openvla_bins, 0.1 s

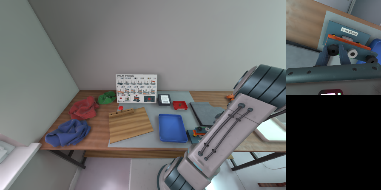R 508 233 662, 0 74 67, -92 26 -29, 26. Base. Head 0 42. Camera 1554, 0 -74 -67

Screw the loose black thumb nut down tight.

127 127 128 128 156 154 0 128 128 128 128 128
